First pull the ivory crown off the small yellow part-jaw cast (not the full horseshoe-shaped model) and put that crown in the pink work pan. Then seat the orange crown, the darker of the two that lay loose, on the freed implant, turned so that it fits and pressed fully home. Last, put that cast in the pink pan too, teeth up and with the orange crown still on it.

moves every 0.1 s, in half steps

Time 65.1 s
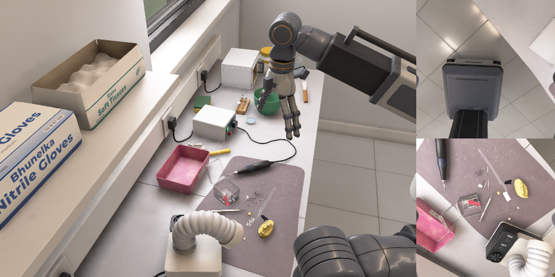C538 R541640451500600499545499411126t500425646i512574647m488574647e562588441 L529655310501600500455501589126t500575645i512426647m488426647e553598312

R503496499 L503498499
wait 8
R503498499500502500500t500501500i500499500m500499500
R502500496500516500500t500509500i500491500m500491500
R502500492500534500500t500512500i500488500m500488500
R502502486497560501500t500511500i500489500m500489500
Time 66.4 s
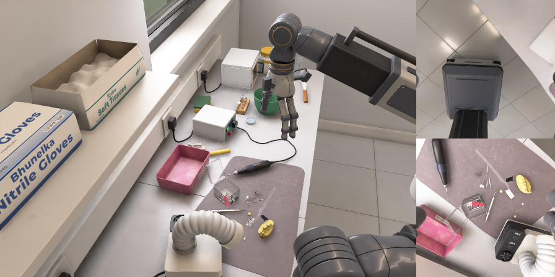C538 R541641450500600499529499404112t500435646i512564647m488564647e562589440 L529655310501600500455501589126t500575645i512426647m488426647e553598312

R502504481497580501500t500508499i500490499m500490499
R500506480498592499500t500507500i500489500m500489500
R501506478498594499500t500506500i500489500m500489500
R501506478497596501500t500506500i500488500m500488500
R501506478497596501500t500507499i500489496m500489496
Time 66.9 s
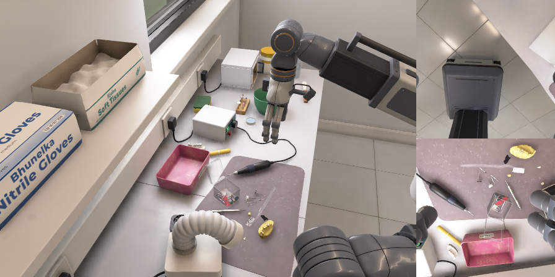C538 R540643444499600497448497415085t500445646i512547647m488547647e563590437 L529655310501600500455501589126t500575645i512426647m488426647e553598312

R501510478496596498500t500508500i500489492m500489492
R501514478496596498500t500508500i500487485m500487485
R501516478496596498500t500509497i500488487m500488487
R501518478495594497500t500509494i500489492m500489492
R501520478495594497500t500509490i500490497m500490497
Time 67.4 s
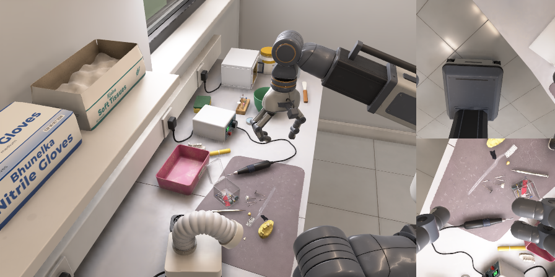C538 R540648439498600495401497484053t500459642i512529631m488529631e563594433 L529655310501600500455501589126t500575645i512426647m488426647e553598312

R501520478495596496500t500512486i500489499m500489499
R501520478497596496500t500511490i500489500m500489500
R501524478496596498500t500508494i500495500m500495500
R501532478495596497500t500506498i500496500m500496500
R501536478494596495500t500505500
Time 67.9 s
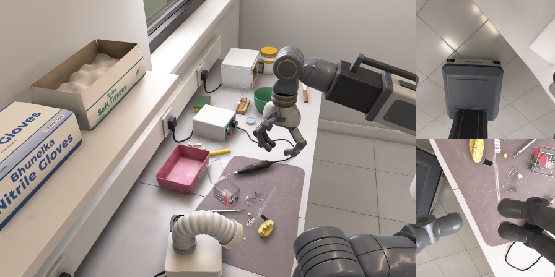C538 R540656433497600493425502566028t500473629i512518631m488518631e564600429 L529655310501600500455501589126t500575645i512426647m488426647e553598312

R501540478494594493500t500506500
R501544478496594494500t500507500
R501544478495596496500t500506500
R501544478495596496500t500503500
R503546479494596495500t500502499i500497499m500497499
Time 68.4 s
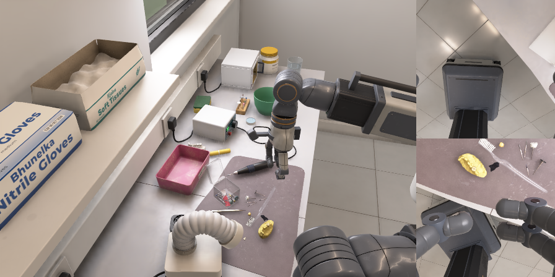C538 R539668427496600491501509600019t500480630i512517631m488517631e565610425 L529655310501600500455500589126t500575645i512426647m488426647e553598312

R503550479494596493500t500502500i500499500m500499500
R501554478494594493500t500503499i500498499m500498499
R501558478494594493500t500501500i500501500m500501500
R501560478493596492500
R500560480493596492500
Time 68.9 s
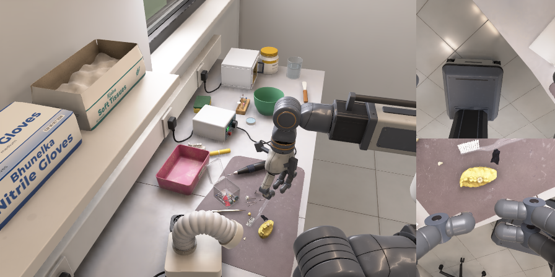C538 R539684422495599489577511563017t500482629i512516630m488516630e566623422 L529655310501600500455500589126t500575645i512426647m488426647e553598312

R500560480493594492500
R502560481494588493500
R503560484496568494500
R503558488497546496500
R503546495498524499500
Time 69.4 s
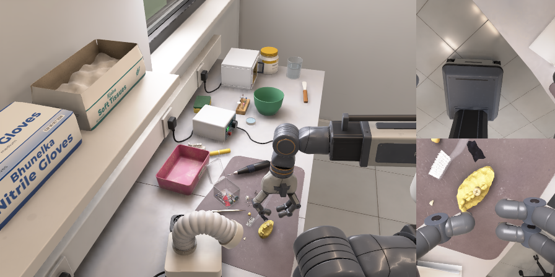C538 R539700418494599488600507506017t500482629i512516630m488516630e567636419 L529655310501600500455500589126t500575645i512426647m488426647e553598312

R501530498
R502514501
R502502501500500500500
R503498499
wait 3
R502496501
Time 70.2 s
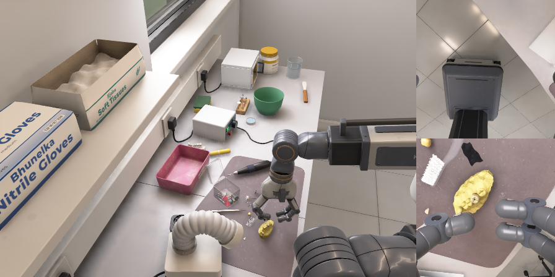C538 R539703418494599488600507504017t500482629i512516630m488516630e567640419 L529655310501600500455500589126t500575645i512426647m488426647e553598312

R502494501
hold
R503496499
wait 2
R497504501
R494510504
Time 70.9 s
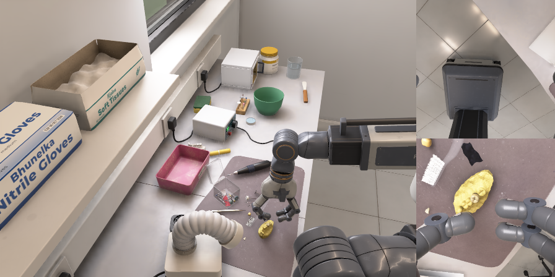C538 R539704418494599488600507504017t500482629i512516630m488516630e567640419 L529655310501600500455500589126t500575645i512426647m488426647e553598312

R489518506
R486524507
R489526504
R495522502
R499516502
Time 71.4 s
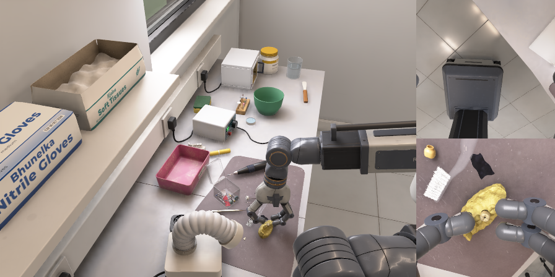C538 R536710419494599488600507504017t500482629i512516630m488516630e563645420 L529655310501600500455500589126t500575645i512426647m488426647e553598312

R502510501
hold
hold
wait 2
R500498500
R500500500
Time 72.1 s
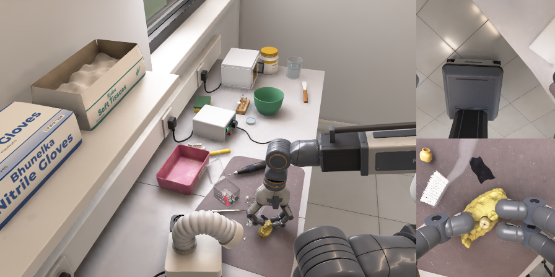C538 R536712420494599488600507504017t500482629i512516630m488516630e563646420 L529655310501600500455500589126t500575645i512426647m488426647e553598312

R501502498
R503502499
R503504499
R502504501
R502496501
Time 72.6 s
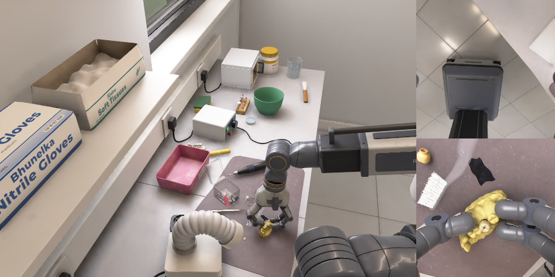C538 R536713419494599488600507504017t500482629i512516629m488516630e563647420 L529655310501600500455500589126t500575645i512426647m488426647e553598312

hold
Ri500501501
R501498498
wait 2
Rt500502500i500499500m500499500
Rt500505500i500495500m500495500
hold
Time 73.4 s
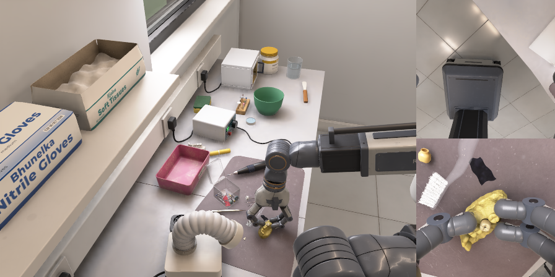C538 R536713419494599488600507504012t500485629i512514630m488514630e563647420 L529655310501600500455500589126t500575645i512426647m488426647e553598312

Rt500501500m500495500
Rt500498500i500502500m500495500
Rm500495500
Rm500495500
R502498501496500503500t500501500i500500501m500501500
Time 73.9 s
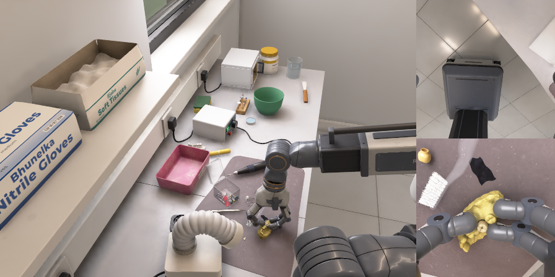C538 R536713419494599488600507504010t500484629i512514630m488508631e563647420 L529655310501600500455500589126t500575645i512426647m488426647e553598312

R502498501491500505500t500503499i500497500m500500499
R502498501489500506500
R500500500486500507500t500503499m500499499
R500500500486500507500i500498500m500498500
R501500498486500507500t500502499m500498499
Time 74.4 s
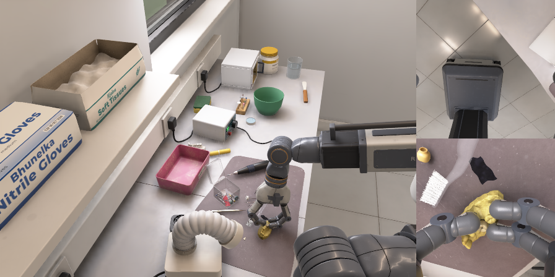C538 R535712419489597477599512503005t500487629i512511629m488507630e565648425 L529655310501600500455500589126t500575645i512426647m488426647e553598312

R503502499488500507500t500502499i500499500
R502502501488500507500i500500501
R500502500486500507500t500502499i500500501
R500502500486500507500i500500502m500498500
R501502498486498507500t500502499
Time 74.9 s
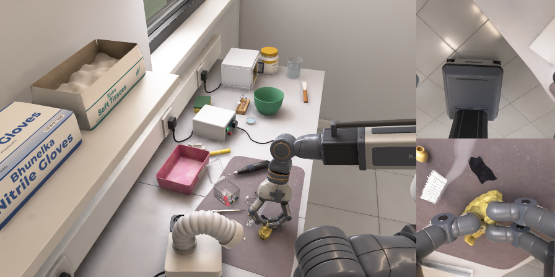C538 R535712419483593466598518501003t500487629i512509627m488507630e568650430 L529655310501600500455500589126t500575645i512426647m488426647e553598312

R501504498486500507500t500503499
R498504499490500507500m500497499
Rt500504498i500502504
hold
Rm500496498
hold
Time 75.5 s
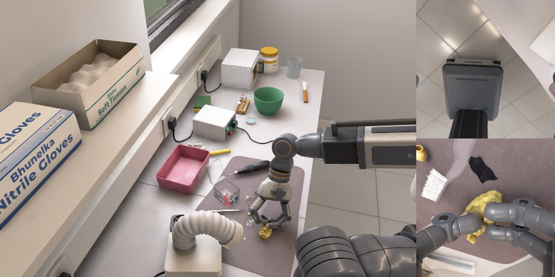C538 R535712419480590461598521500002t500488629i512507626m488507630e569651433 L529655310501600500455500589126t500575645i512426647m488426647e553598312

R501504498495500502500t500504498
R501504498487500505500i500503505
R501504498487500505500
hold
R499506497
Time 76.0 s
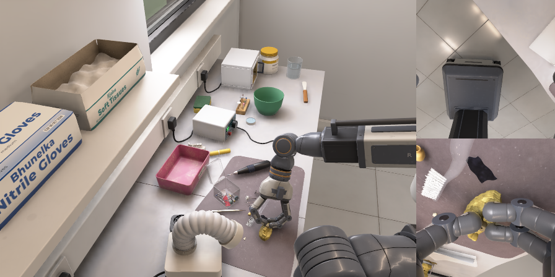C538 R535712419478587456597524499001t500488629i512506626m488506630e571652435 L529655310501600500455500589126t500575645i512426647m488426647e553598312

hold
hold
R499504497i500505506
R499502497
R501500498505498498500
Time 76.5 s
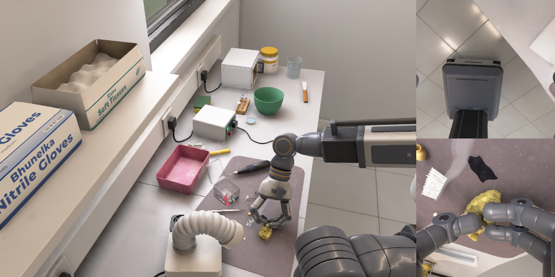C538 R535712419478587456597523499001t500488629i512506626m488506630e570652435 L529655310501600500455500589126t500575645i512426647m488426647e553598312

R500500500513498495500
R500498500519500491500t500503498
R500496500523500489500m500497498
R501496498526500488500i500504503
R503494499526500488500
